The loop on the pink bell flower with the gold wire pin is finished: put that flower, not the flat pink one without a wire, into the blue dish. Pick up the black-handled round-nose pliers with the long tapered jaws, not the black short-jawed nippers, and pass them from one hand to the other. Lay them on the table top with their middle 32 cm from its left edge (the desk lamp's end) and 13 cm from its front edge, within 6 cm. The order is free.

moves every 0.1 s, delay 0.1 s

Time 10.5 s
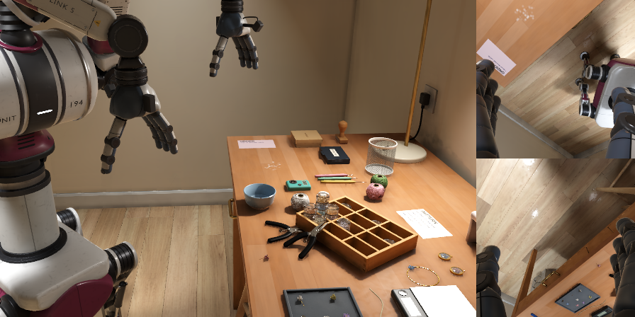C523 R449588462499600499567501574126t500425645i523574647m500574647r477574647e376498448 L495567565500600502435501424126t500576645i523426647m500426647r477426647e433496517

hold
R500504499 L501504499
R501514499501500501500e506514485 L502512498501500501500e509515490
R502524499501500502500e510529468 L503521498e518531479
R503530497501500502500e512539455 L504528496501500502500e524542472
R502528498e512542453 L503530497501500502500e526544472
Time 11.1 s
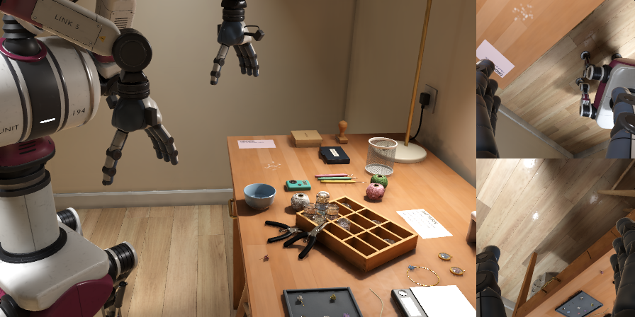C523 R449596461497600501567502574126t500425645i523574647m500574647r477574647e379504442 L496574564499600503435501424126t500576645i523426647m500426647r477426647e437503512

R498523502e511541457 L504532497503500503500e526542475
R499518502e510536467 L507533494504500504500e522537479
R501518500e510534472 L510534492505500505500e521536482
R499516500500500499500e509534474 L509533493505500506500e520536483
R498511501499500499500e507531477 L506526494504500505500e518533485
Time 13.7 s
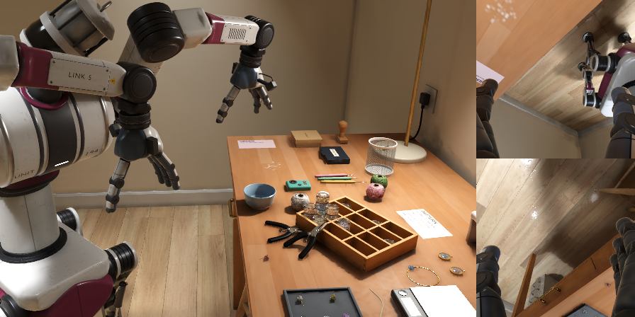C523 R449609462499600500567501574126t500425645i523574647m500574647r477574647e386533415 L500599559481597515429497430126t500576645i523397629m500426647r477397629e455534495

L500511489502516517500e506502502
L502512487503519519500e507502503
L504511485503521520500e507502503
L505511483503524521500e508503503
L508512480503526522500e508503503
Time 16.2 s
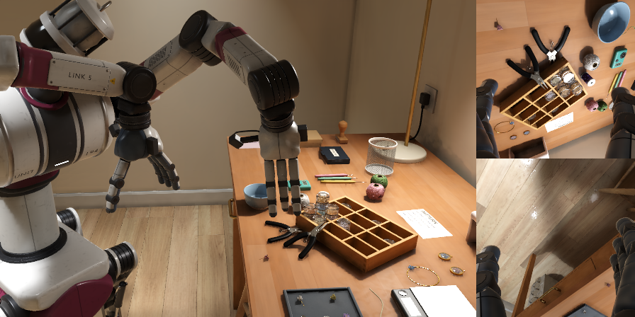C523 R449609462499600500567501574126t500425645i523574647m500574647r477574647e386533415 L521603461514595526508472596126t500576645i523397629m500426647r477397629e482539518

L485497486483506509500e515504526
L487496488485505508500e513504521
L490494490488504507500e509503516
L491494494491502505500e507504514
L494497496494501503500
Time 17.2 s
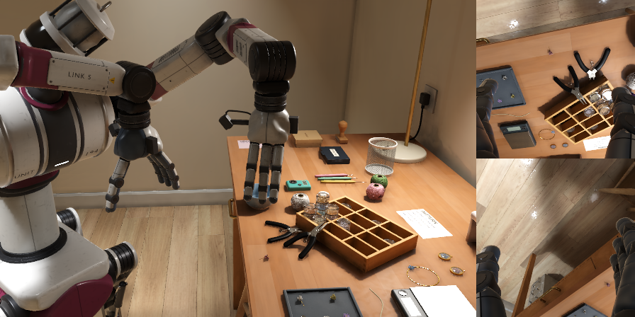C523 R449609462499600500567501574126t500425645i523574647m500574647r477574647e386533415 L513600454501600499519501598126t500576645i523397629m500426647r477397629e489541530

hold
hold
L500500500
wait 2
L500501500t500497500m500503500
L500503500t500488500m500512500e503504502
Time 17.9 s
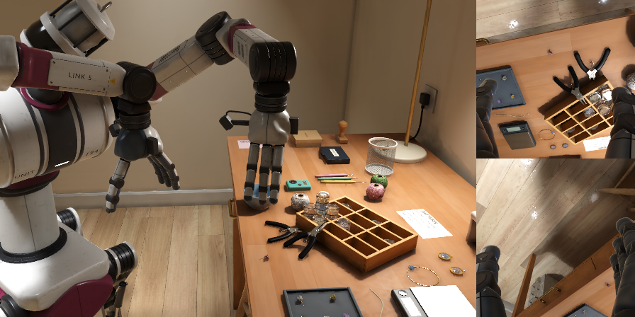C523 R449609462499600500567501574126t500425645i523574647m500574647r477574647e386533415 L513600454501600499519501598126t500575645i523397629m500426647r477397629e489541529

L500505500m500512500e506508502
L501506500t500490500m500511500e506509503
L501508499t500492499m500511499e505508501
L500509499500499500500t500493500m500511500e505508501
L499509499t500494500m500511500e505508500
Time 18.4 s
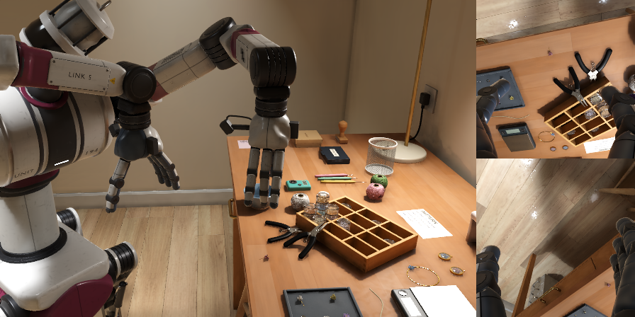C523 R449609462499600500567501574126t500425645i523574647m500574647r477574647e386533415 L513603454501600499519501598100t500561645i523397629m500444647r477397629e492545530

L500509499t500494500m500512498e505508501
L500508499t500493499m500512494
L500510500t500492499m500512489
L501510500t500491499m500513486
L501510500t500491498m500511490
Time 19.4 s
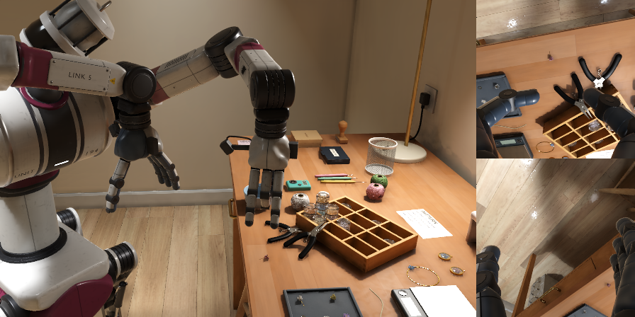C523 R449609462499600500567501574126t500425645i523574647m500574647r477574647e386533415 L513613453501600499517501599042t500536635i523397629m500477631r477397629e494550530

L500509499t500492496
L500509499t500494499
L500510499t500494501
L500510500t500496500m500502499
L500509500499499500500t500492498i500503502m500509496r500502502
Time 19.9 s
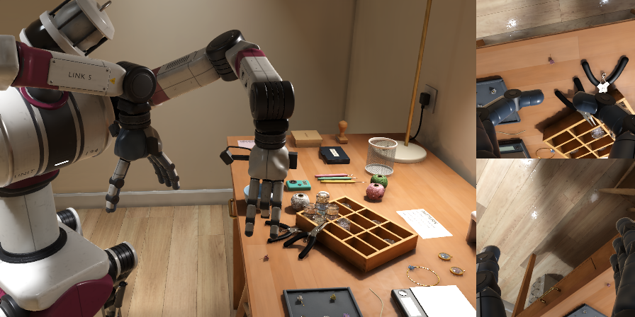C523 R449609462499600500567501574126t500425645i523574647m500574647r477574647e386533415 L513619452501600499517501599027t500525629i523397629m500480631r477397629e495552529

L500509501t500500499i500501500m500501500r500501500
L500509501t500495498i500501501m500507497r500502502
L500510500t500500501i500498498m500495502r500498498e504508499
L500510499e503507499
L501510500r500497497
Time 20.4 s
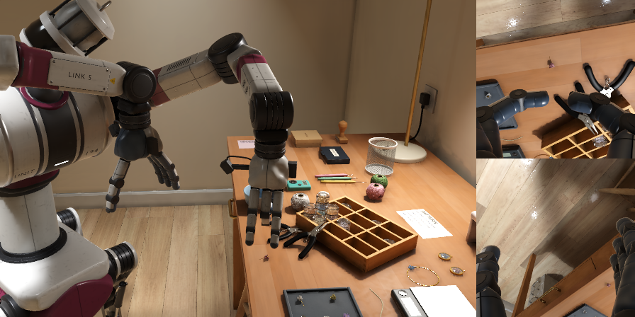C523 R449609462499600500567501574126t500425645i523574647m500574647r477574647e386533415 L513623453501600498516502599017t500521628i523398629m500486628r477400632e496554530

L500509500i500498498
L500509500500499500500i500498498r500497497
L500509500
L500509499
L500509499i500498498
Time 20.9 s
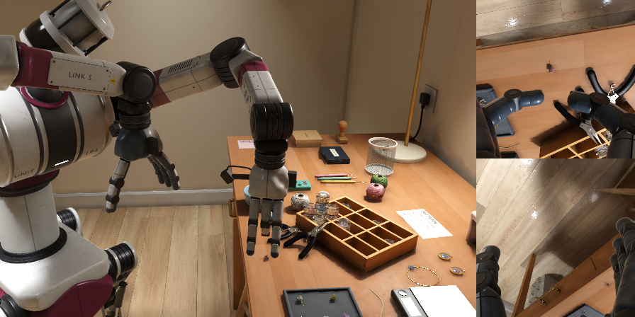C523 R449609462499600500567501574126t500425645i523574647m500574647r477574647e386533415 L514628453501600498515502599023t500522629i523402633m500480630r477400631e497556529

L500508498
L500507498
L501505499
L501503500i500497497
hold
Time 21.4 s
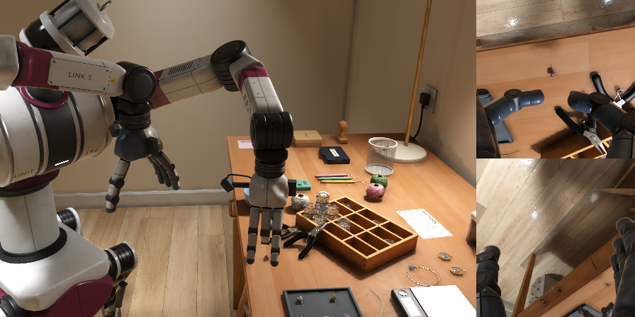C523 R449609462499600500567501574126t500425645i523574647m500574647r477574647e386533415 L514632452501600498515502599024t500522629i523404635m500480630r477399631e497557528

Li500496497
hold
hold
Li500496496
Li500496496
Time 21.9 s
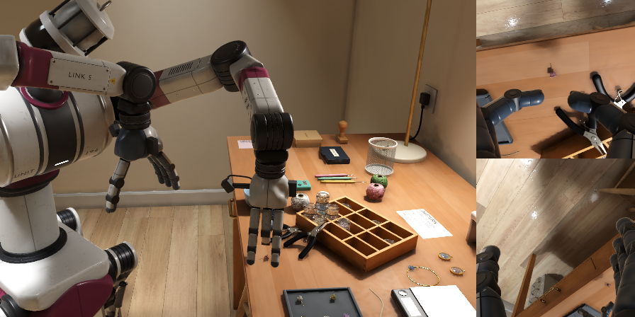C523 R449609462499600500567501574126t500425645i523574647m500574647r477574647e386533415 L514632452501600498515502599024t500522629i523401633m500480630r477399631e497558528

L500501500
hold
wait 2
L500502499
L500504499
L500507499
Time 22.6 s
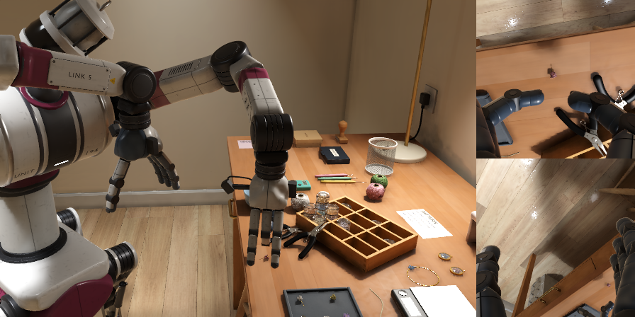C523 R449609462499600500567501574126t500425645i523574647m500574647r477574647e386533415 L514634452501600498515502599024t500522629i523401633m500480630r477399631e497558528

L499509499
L499511498
L500512498
L501512499
L500511500
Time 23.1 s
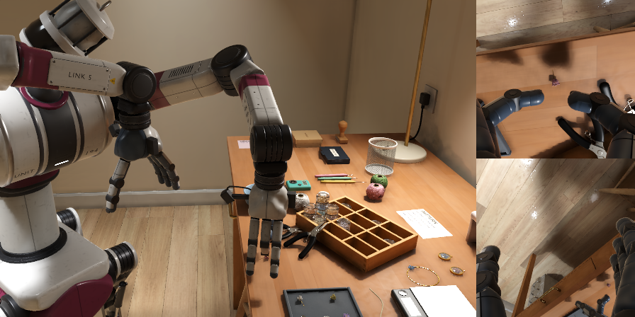C523 R449609462499600500567501574126t500425645i523574647m500574647r477574647e386533415 L514639451501600498515502599024t500522629i523401633m500480630r477399631e497560527

L500511500e503508500
L500510500
L500508500
L500505500
hold
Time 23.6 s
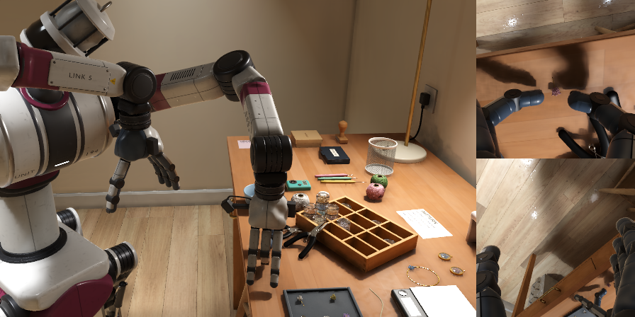C523 R449609462499600500567501574126t500425645i523574647m500574647r477574647e386533415 L514644451501600498515502599024t500522629i523401633m500480630r477399631e498563526

hold
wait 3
L500501500
hold
L500501500
L500501500
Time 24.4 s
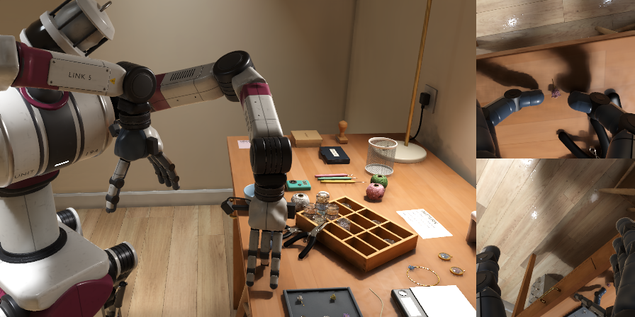C523 R449609462499600500567501574126t500425645i523574647m500574647r477574647e386533415 L514644451501600498515502599024t500522629i523401633m500480630r477399631e498563526

L500502500
L500502500
hold
L500501500
L500502500
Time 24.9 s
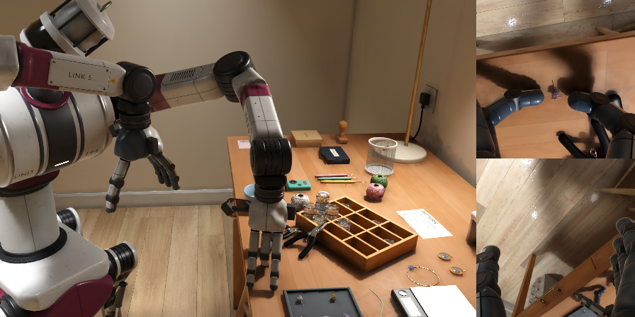C523 R449609462499600500567501574126t500425645i523574647m500574647r477574647e386533415 L514645451501600498515502599024t500522629i523401633m500480630r477399631e498564526

hold
hold
Li500494495
Li500494494
Li500496496
hold
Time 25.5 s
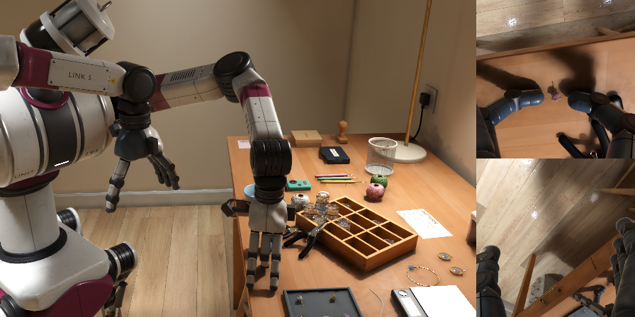C523 R449609462499600500567501574126t500425645i523574647m500574647r477574647e386533415 L514646451501600498515502599024t500522629i523400631m500480630r477399631e498564526

L500501500i500497497
hold
L500502500
hold
L500502500i500496496
hold
hold
L500501500
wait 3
Lt500495500i500498498m500504500r500498498
hold
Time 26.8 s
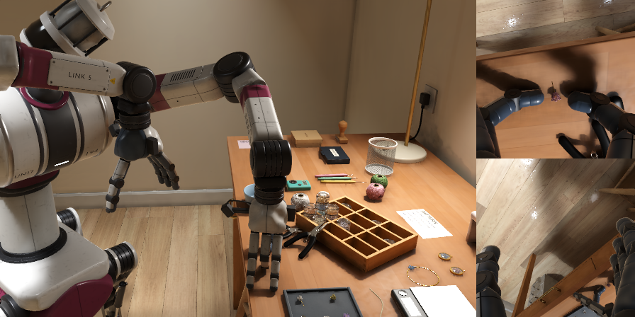C523 R449609462499600500567501574126t500425645i523574647m500574647r477574647e386533415 L514646451501600498515502599024t500522629i523399631m500480630r477399631e498564526

Lm500505500
Lt500497500m500505500
Lt500497501
L500502500m500504500
Lt500497500m500504500
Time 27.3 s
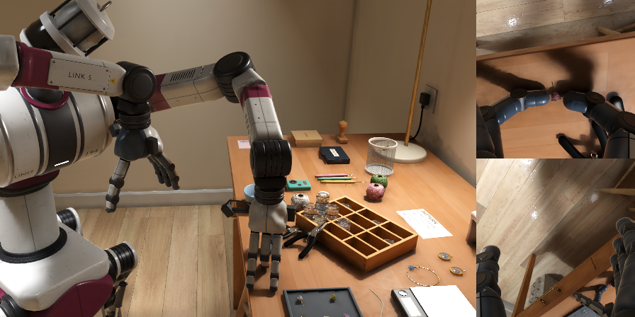C523 R449609462499600500567501574126t500425645i523574647m500574647r477574647e386533415 L514646451501600498515502599011t500516629i523400631m500487630r477399631e499564526

L500501500t500496500m500504500
Lt500501500m500501500
Lt500499499i500499499m500503498r500499499
Li500502502m500504497r500503502
Lt500498499i500505504r500505504
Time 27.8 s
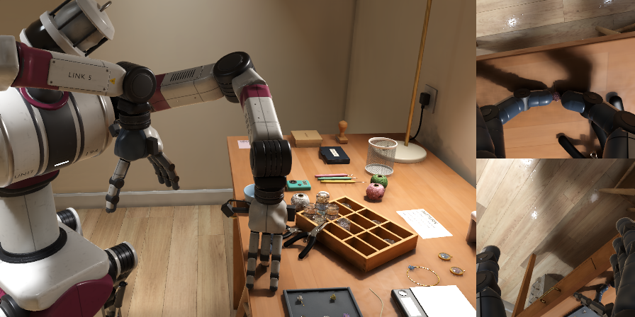C523 R449609462499600500567501574126t500425645i523574647m500574647r477574647e386533415 L514646451501600498515502599008t500515629i523400631m500489630r477400631e499564526

L500501500t500497499i500506505m500504498r500506505
Li500506505m500504499r500505504
Li500506504r500505504
Li500506504
Lt500497499m500505498
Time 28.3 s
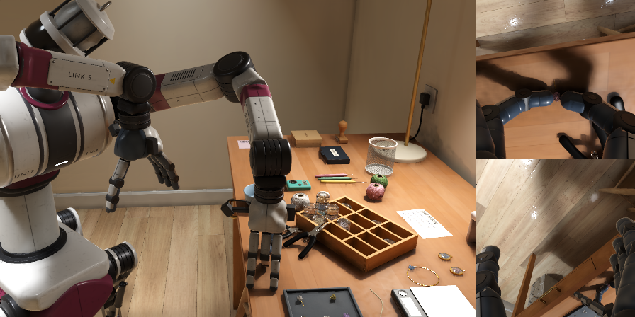C523 R449609462499600500567501574126t500425645i523574647m500574647r477574647e386533415 L514646451501600497515503599006t500514628i523403634m500490630r477403634e499564526

Li500507505r500505504
L500501501
hold
hold
Lt500497499i500507504
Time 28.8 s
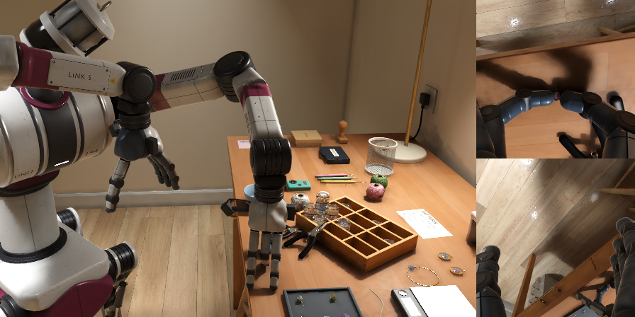C523 R449609462499600500567501574126t500425645i523574647m500574647r477574647e386533415 L513645451501600497515503599005t500514628i523406636m500491630r477405636e499564527

hold
Lt500497499i500507504m500504498
L501502501i500507504
hold
Li500507504m500505498
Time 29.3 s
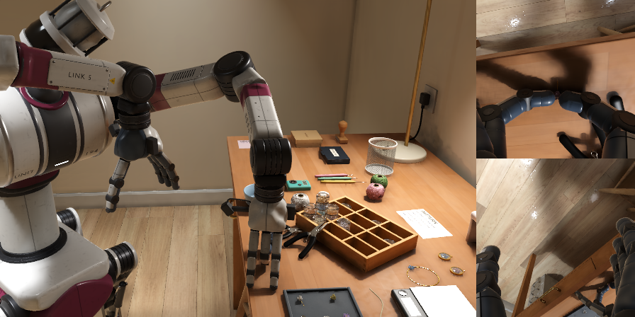C523 R449609462499600500567501574126t500425645i523574647m500574647r477574647e386533415 L514645451501600496515503599003t500513628i523408637m500492630r477406636e499564527

L500502501
hold
hold
L500500500
L500498500
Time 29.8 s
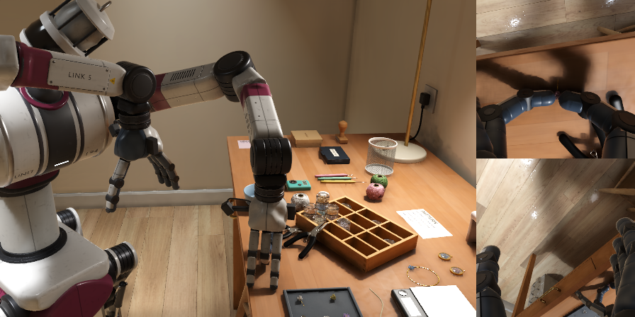C523 R449609462499600500567501574126t500425645i523574647m500574647r477574647e386533415 L514645451501600497515503599003t500513628i523409637m500492630r477406637e499564527

L500496500
L499495500
L499493499t500497499i500504503
L500491499
L500490500i500504502m500505497
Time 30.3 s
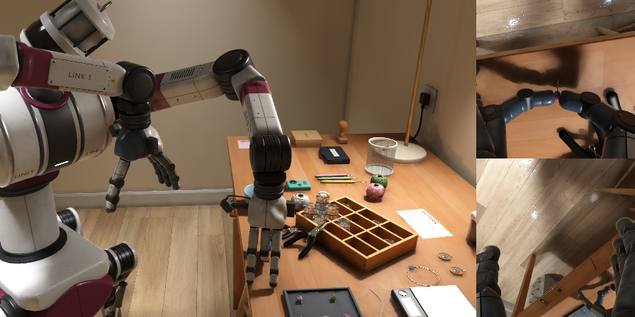C523 R449609462499600500567501574126t500425645i523574647m500574647r477574647e386533415 L513643451501600498515502599003t500513628i523414641m500492630r477408638e498562526

L500491501
L500491501
L501491500
L501490500
L500490500
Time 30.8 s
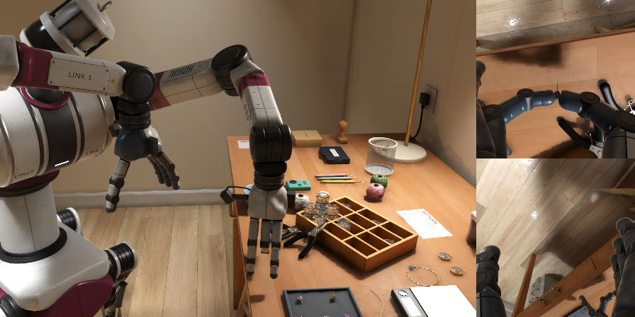C523 R449609462499600500567501574126t500425645i523574647m500574647r477574647e386533415 L513638451501600498515502599003t500512629i523418643m500492631r477408638e497560527

L500491500
L500492499
L500495499
hold
hold
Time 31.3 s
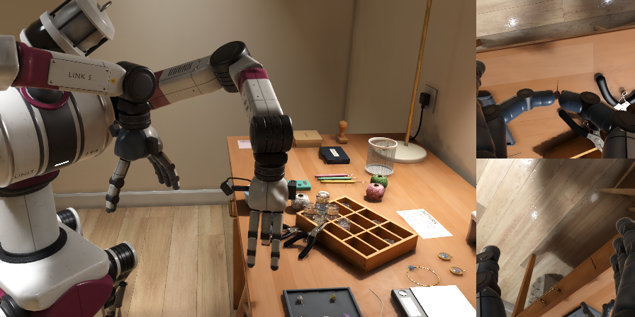C523 R449609462499600500567501574126t500425645i523574647m500574647r477574647e386533415 L513633451501600498515502599003t500512629i523418643m500492631r477408638e497558527

L501498504
L501497510
L501494517
L500492521
L500491526e504496527
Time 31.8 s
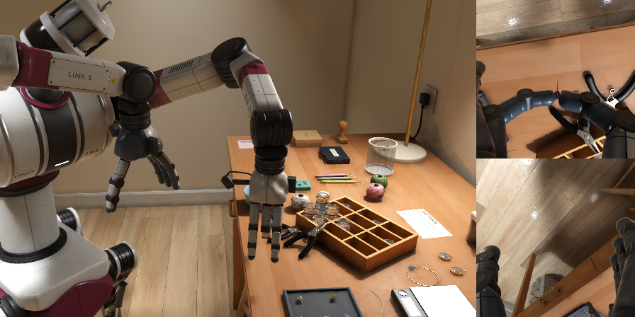C523 R449609462499600500567501574126t500425645i523574647m500574647r477574647e386533415 L514631456501600498515502599003t500512629i523418643m500492631r477408638e497556531

L500492530e505499530
L500495531e506504531
L499498530e506508531
L499500529e506513532
L499499530e505514530
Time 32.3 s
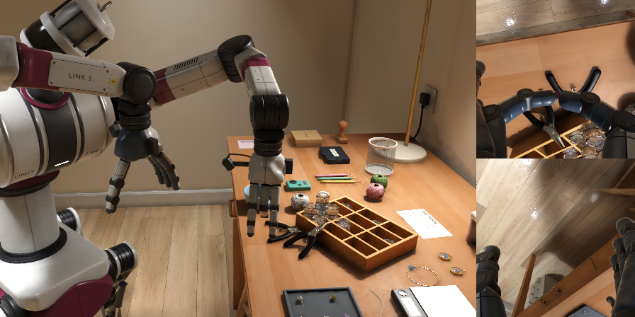C523 R449609462499600500567501574126t500425645i523574647m500574647r477574647e386533415 L514628471501600498515502599003t500512629i523418643m500492631r477408638e500556548

L499501531e504516530
L499501532e502515531
L500501532e501518531
L500500532e499516530
L499500532e496510529
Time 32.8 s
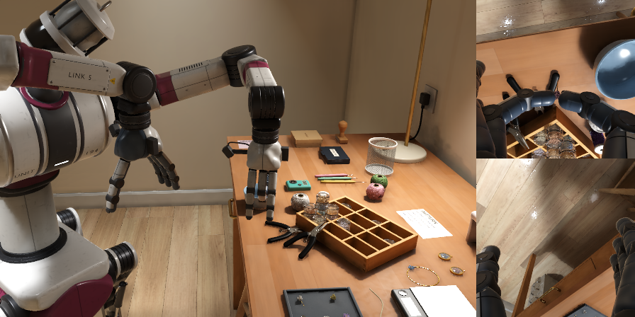C523 R449609462499600500567501574126t500425645i523574647m500574647r477574647e386533415 L514628490501600498515502599003t500512629i523418643m500492631r477408638e502567569

L499501531e494507529
L499501529501500500500e495513526
L500503527e495515524
L501506525e494512522
L500507522e494509518
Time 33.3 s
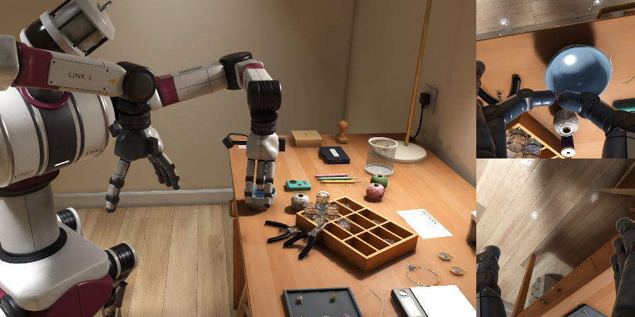C523 R449609462499600500567501574126t500425645i523574647m500574647r477574647e386533415 L514629504501600498515502599003t500512629i523418643m500492631r477408638e500572581

L500507516
L501505511
hold
L500501502
hold
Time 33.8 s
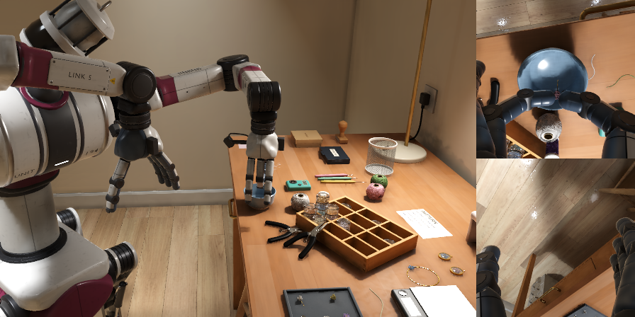C523 R449609462499600500567501574126t500425645i523574647m500574647r477574647e386533415 L514632510501600498515501599003t500512629i523418643m500492631r477408638e497575588

hold
L499502499
L499504498
L499505499
L499504499
